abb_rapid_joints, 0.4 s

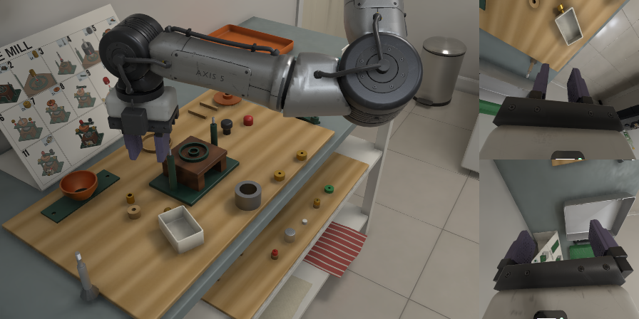R joints 49 24 -36 87 46 -115 35, 583 -213 1226, 0 0 -100, 0 100 0, 94. L joints 41 28 -72 112 48 -97 97, 388 78 1086, 0 0 -100, -40 92 0, 34. Torso joints 634. Base. Camera 829 525 1526, -68 -42 -60, -53 85 0
T_ROB_R: MoveAbsJ [48.8,23.6,-35.9,87.1,46.3,-115.1,34.7], vmax, fine, tool0;
T_ROB_R: g_MoveTo 94.0;
T_ROB_L: MoveAbsJ [41.2,27.9,-71.7,111.6,47.9,-97.4,97.1], vmax, fine, tool0;
T_ROB_L: g_MoveTo 34.0;
Set_torso [633.7];
Set_base [0.0,0.0,0.0];

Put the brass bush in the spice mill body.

T_ROB_R: MoveAbsJ [48.9,23.7,-35.8,87.2,46.3,-115.2,34.7], vmax, fine, tool0;
T_ROB_L: MoveAbsJ [34.9,18.1,-76.0,101.0,38.1,-92.2,107.9], vmax, fine, tool0;
Set_base [-0.2,0.0,0.0];
